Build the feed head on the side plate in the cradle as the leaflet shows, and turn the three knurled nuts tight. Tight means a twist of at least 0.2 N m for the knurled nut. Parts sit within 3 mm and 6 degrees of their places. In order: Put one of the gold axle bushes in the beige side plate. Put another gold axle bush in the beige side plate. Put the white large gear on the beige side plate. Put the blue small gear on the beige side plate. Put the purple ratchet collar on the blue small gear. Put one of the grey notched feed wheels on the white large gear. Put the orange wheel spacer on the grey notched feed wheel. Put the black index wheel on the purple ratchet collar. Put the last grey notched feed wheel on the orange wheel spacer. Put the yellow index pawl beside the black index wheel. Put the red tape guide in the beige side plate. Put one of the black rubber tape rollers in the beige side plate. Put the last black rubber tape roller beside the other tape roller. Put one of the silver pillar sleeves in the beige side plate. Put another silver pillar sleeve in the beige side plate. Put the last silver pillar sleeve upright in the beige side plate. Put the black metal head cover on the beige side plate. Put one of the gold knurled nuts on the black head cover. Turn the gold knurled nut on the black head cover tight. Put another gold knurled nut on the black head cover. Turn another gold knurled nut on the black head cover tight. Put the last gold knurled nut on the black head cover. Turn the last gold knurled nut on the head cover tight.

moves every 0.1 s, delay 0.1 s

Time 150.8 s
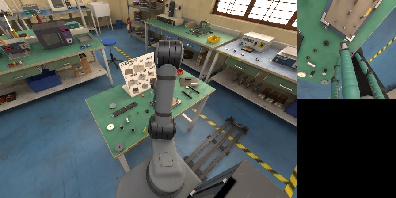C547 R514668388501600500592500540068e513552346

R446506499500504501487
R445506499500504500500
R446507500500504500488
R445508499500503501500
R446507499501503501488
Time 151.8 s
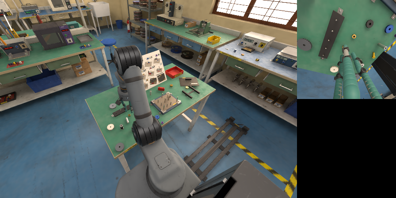C547 R461676386500600499596500528034e478559350

hold
hold
hold
hold
R501509500
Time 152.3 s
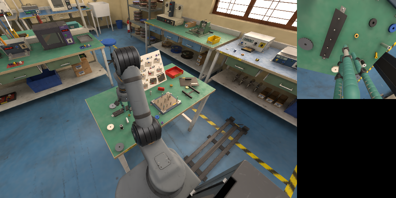C547 R459677386500600500596500528034e476560351

R501519499
R501526499
R500526500
R500521500501501500500
R500514500
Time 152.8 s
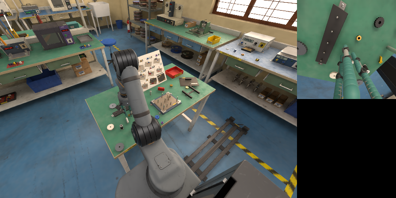C547 R459688386500600499596500528034e473565356

R500507500
hold
hold
R500500500500500500475
hold
hold
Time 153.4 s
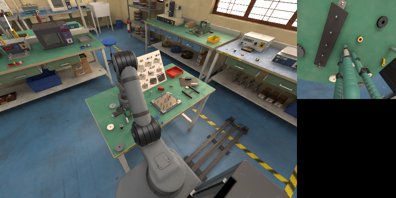C547 R459691386500600500596500527034e472567358

hold
hold
hold
hold
hold
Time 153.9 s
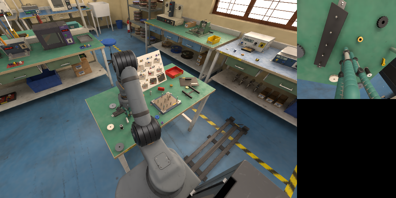C547 R459691386500600500596500527016e472567358

hold
hold
R503491502
R509482504
R524478510
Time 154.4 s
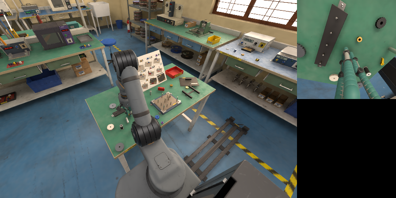C547 R460688387500600500596500527016e473566357

R538479516
R546482520
R550485522
R551488522
R550490521
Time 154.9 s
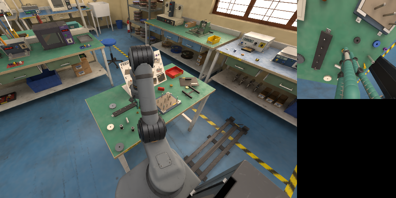C547 R482678396499600500596501527016e489561357

R550492522
R551493522
R551493522
R550493522
R549493522
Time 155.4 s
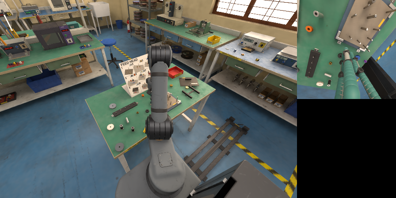C547 R509674408499600500596501527016e507562362

R546494520
R536497516
R525500511
R513503506
R506504503
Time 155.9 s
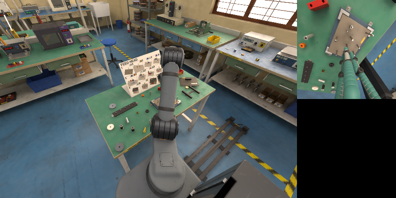C547 R529672416499600500596501527016e521567367

R502503502
hold
R500500500
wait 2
R500501500
R500503500
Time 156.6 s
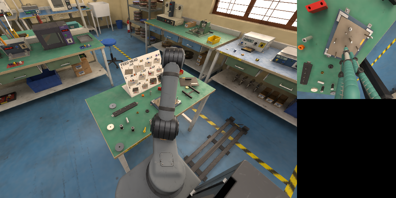C547 R530673417500600500596500527016e522568368

R500504500
R500505500
R500506501
R500506500
R500505500
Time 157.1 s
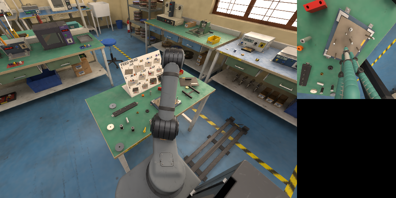C547 R530676417500600500596500527016e522569369

R500505500
R500506500
R500506500
R500505500
R500505500
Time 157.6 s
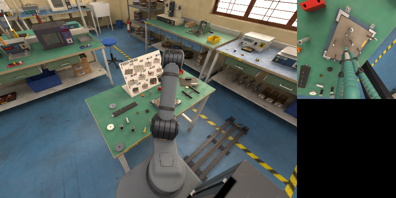C547 R530679417500600500596500527016e522570370

R500506500
R500506500
R500506500
R500506500
R500505500
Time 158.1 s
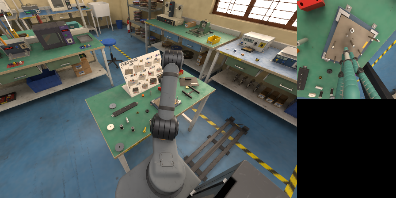C547 R530682417500600500596500527016e522571371

R500505500
R500505500
R500505500
R500505500
R500506500
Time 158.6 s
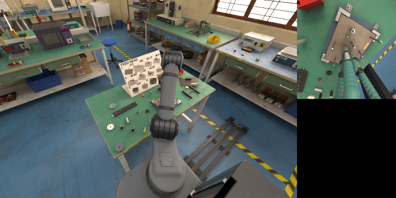C547 R530685417500600500596500527016e522573373

R500506500
R500505500
R500503500
hold
hold
R500501500500499500514
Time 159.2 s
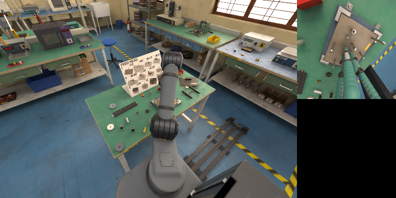C547 R530687417500600500596500527016e522574374

R500501500500499500507
hold
hold
R500495500
R500486500
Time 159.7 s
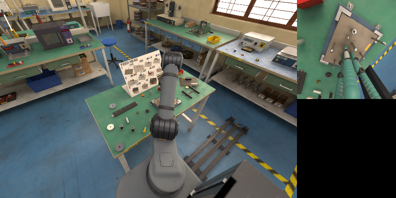C547 R530687417500600500596500528023e522574374

R498475499500501500500
R494464496
R482465491500502500505
R466476485499504500500
R455489481499506500500
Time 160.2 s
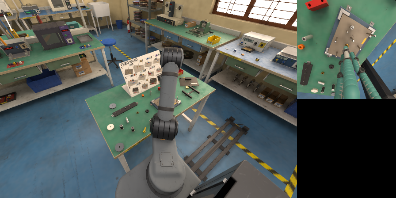C547 R526673415500600501597500526025e519566367

R452498480499507500500
R453503479499507500500
R453505479499507500500
R452505479500506500503
R452505479500506500500
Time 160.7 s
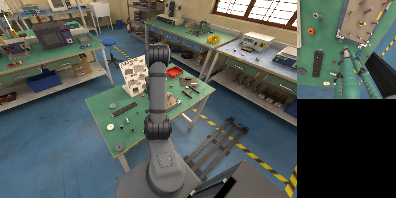C547 R502672405500600500599500514028e503560359

R453506479499506500505
R456507480499506501500
R465509484500505501500
R477509490500503500500
R488506495
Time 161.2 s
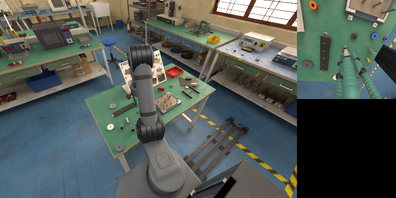C547 R478675394500600500600500503033e488559354

R495503498
R499501499500500501504
R500500500
hold
R500500500500500500497
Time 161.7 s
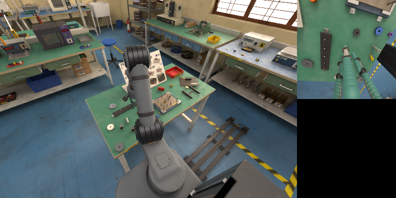C547 R475677393500600500600500501037e485560354

hold
hold
hold
R500509500
R499519500
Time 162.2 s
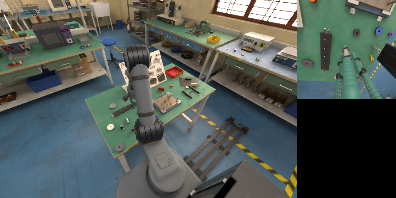C547 R475677393500600500600500501034e485560354

R499525500
R500526500
R500522500
R500515500
R500507500
